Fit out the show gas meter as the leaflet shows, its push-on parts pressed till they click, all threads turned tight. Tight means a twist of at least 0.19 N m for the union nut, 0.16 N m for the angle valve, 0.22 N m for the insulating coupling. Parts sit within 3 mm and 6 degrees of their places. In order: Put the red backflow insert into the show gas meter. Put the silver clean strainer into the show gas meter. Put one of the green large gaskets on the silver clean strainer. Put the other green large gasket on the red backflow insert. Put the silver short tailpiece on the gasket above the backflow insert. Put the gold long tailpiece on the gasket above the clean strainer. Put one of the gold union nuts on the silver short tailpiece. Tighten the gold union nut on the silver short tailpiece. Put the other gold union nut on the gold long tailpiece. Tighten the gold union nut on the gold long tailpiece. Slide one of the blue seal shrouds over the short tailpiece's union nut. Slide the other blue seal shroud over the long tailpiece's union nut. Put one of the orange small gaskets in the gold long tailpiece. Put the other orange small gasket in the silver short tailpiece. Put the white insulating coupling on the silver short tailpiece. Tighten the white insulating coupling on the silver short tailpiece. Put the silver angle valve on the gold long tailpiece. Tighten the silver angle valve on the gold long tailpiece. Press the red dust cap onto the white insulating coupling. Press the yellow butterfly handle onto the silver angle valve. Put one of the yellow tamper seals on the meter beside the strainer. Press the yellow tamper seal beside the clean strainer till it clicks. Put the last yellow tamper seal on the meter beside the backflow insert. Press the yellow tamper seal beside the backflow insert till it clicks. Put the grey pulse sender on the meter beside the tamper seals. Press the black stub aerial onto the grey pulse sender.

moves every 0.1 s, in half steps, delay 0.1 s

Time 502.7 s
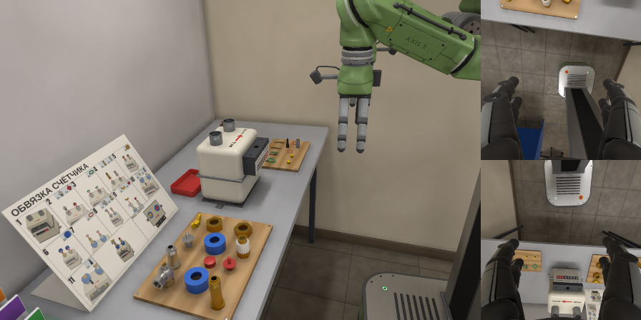C527 R579576496500600500476500403126t518426647i518574647m482574647r482426647e648540512 L555576430500600500524500597126t518574647i518426647m482426647r482574647e626539413

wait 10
B504502498
B514509493
R498500499 L498500499 B528517486
B539523481
B545526478
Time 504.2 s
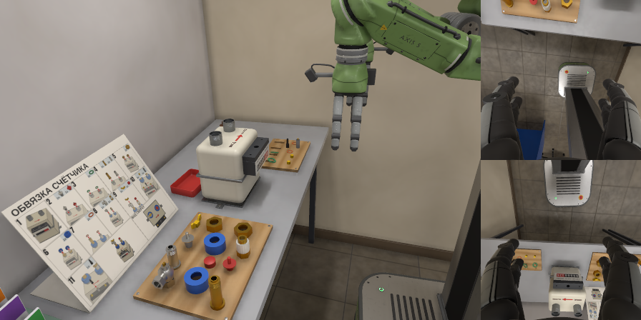C527 R575576496499600500474499404126t518426647i518574647m482574647r482426647e643540510 L551575430499600500526501596126t518574647i518426647m482426647r482574647e618539411

B547528478
B543526479
B533520484
B520511490
hold
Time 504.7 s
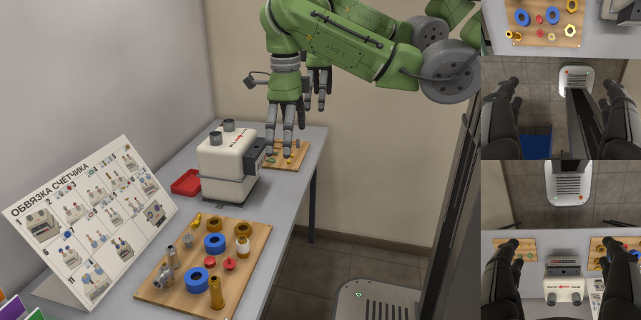C527 R548577493501600500466501406126t518426647i518574647m482574647r482426647e622540504 L519577430501600500534500594126t518574647i518426647m482426647r482574647e589539406

hold
hold
hold
hold
L488504498
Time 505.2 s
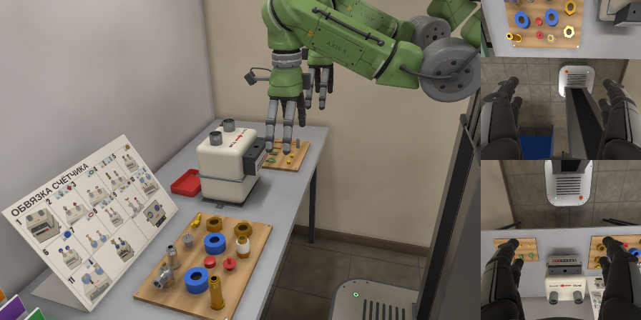C527 R550576494500600500466500406126t518426647i518574647m482574647r482426647e620540503 L521575431500600500534500594126t518574647i518426647m482426647r482574647e587539406

hold
hold
hold
R495506515t500501500i500499500m500499500r500501500 L495510498500498500500t500499500i500501500m500501500r500499500
R479518533500496500500t500507500i500494500m500494500r500506500 L479526491500490500500t500493500i500507500m500507500r500493500
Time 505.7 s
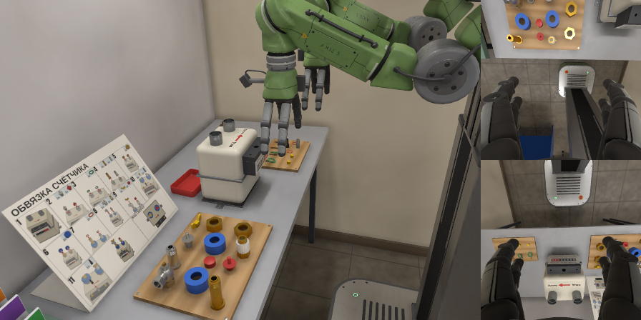C527 R548576494500600500466500406126t518426647i518574647m482574647r482426647e620540503 L518576431500600500534500594126t518574647i518426647m482426647r482574647e587539406

R463530552500480500500t500512500i500488500m500488500r500512500 L458544487500470500500t500488500i500512500m500512500r500488500
R455540568500460500500t500511500i500489500m500489500r500511500 L442554481500450500500t500489500i500511500m500511500r500489500
R453546580498448501500t500509499i500489499m500489499r500511499 L433560478500436500500t500491500i500511500m500511500r500489500
R458548587499442503500t500506500i500489500m500489500r500511500 L430564477499430503500t500494500i500511500m500511500r500489500
R464550591500440504500t500505500i500489500m500489500r500511500 L430568477499428503500t500495500i500511500m500511500r500489500
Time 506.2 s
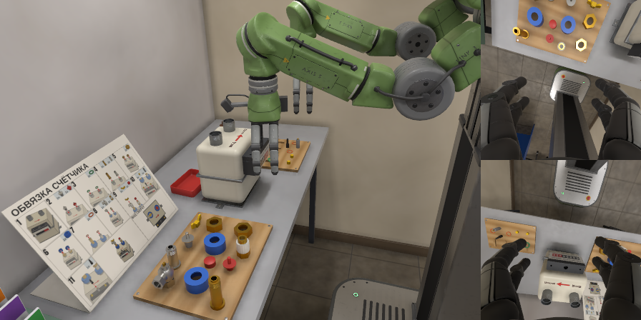C527 R539585509501600499491499400105t518440647i518560647m482560647r482440647e612544502 L507588427501600500501500600105t518561647i518439647m482439647r482561647e578549410

R468552591502440504500t500505500i500488500m500488500r500512500 L435570479499428503500t500495500i500511500m500511500r500489500
R472554589502442504500t500507500i500489497m500489497r500511497 L442574481499428503500t500493500i500511500m500511500r500489500
R475554591502440504500t500508500i500489493m500489493r500511493 L449580482499430503500t500492500i500511500m500511500r500489500
R475556591502440504500t500509500i500487486m500487486r500513486 L462578486500440504500t500492500i500512500m500512500r500488500
R476556590502440504500t500509497i500488486m500488486r500512486 L476572490500454504500t500492500i500512500m500512500r500488500
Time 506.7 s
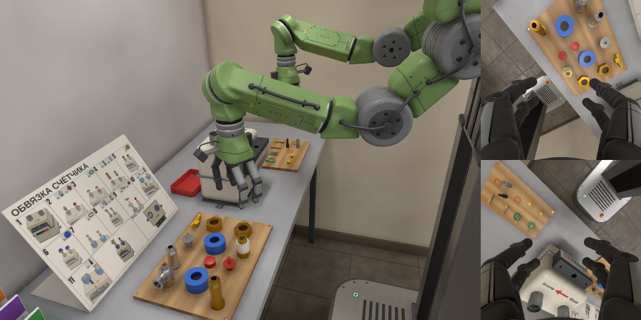C527 R530600533501600497545497411077t518449647i518542644m482542644r482458644e601547507 L489609421502600500439501579078t518551647i518456647m482456647r482544647e563561412

R481558590502440504500t500509494i500495493m500495493r500505493 L490558496499474503500t500491500i500512500m500512500r500488500
R485560590500440504500t500509490i500497496m500497496r500503496 L499540498t500491500i500512500m500512500r500488500
R486562588500442506500t500511487i500498499m500498499r500502499 L504520500t500490500i500512500m500512500r500488500
R487564583502444506500t500511493 L504506500t500488500i500506500m500506500r500494500
R489564574502456506500t500509499i500486494m500486494r500514494 L502500499501500502500t500488500i500506500m500506500r500494500
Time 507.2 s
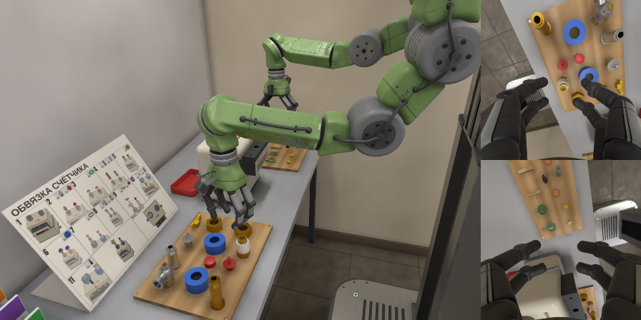C527 R524616558500600495585497448050t518465637i518531631m482531631r482469631e588549518 L486622420501600499423501564048t518537647i518473647m482474647r482527647e562565411

R493560561502470504500t500497501i500499500m500499500r500501500 Lt500487500r500496500
R496552538503484503500t500498497 Lt500496499i500508498m500508498r500492498
R498540516t500499496 Lt500487495i500522491m500522491r500478491
R501522502t500502497 Lt500497499i500503499m500503499r500497499
Lt500488497i500511496m500511496r500489496
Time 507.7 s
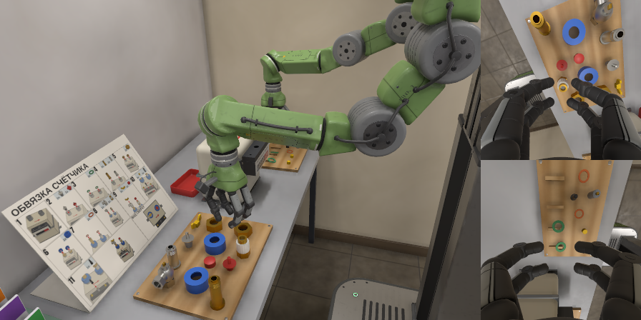C527 R522631571499600495595499470043t518469632i518528631m482528631r482472631e581550527 L486622420500600500423500564020t518522646i518485645m482485645r482514645e562566411

Lt500503502i500488504m500488504r500512504
Lt500503502i500491503m500491503
hold
hold
R502504499 L502504499
